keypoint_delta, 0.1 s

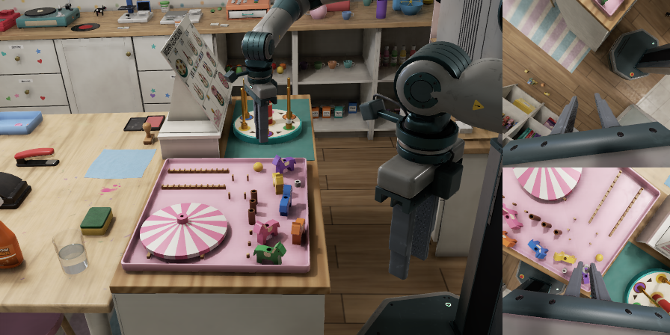R -3 663 1308, 0 100 0, -34 0 94, 17. L 192 476 550, 0 100 0, 71 0 71, 42. Base. Camera 1570, -3 50 86, 100 5 0

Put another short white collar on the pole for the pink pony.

R507471567495499517507499485 L500500500 B500500500
